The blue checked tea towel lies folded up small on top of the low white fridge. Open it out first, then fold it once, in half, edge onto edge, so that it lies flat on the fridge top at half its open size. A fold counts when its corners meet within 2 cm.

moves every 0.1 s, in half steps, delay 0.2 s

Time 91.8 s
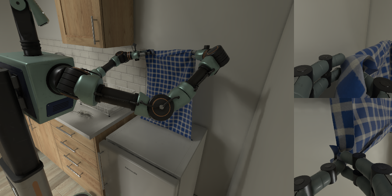C526 R564536465496510599400498496000t500494646i512504648m488503647e506573376 L505544534597481486485497401000t500506647i512495647m488494648e392582492

hold
hold
hold
hold
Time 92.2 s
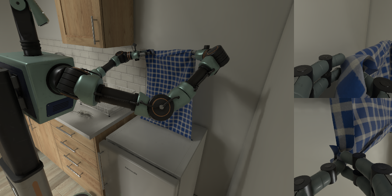C526 R564536465496510599400498496000t500494646i512504648m488503647e506573376 L505544534597481486485497401000t500506647i512495647m488494648e392582492

hold
hold
hold
hold
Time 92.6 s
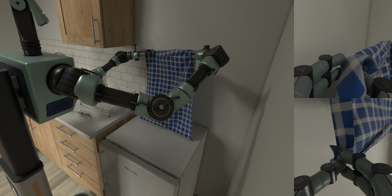C526 R564536465496510599400498496000t500494646i512504648m488503647e506573376 L505544534597481486485497401000t500506647i512495647m488494648e392582492

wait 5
R501464508509506497500 L498468505497494486500
R504430518517510494500 L501440515493490475500
R508422529519512493500 L505428521493486475500
R515432537518512496500 L510432528495482479500
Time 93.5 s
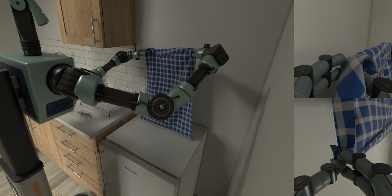C526 R564531466498506600400499498000t500494646i512504648m488504647e506573376 L506540535596474488487497401000t500506647i512495647m488494648e392582492

R520444546516512499500 L514440535497476484500
R522454552515514501500 L515450543497472491500
R523466560516516503500 L513462550495468498500
R523476562515516506500 L509474552494468500500
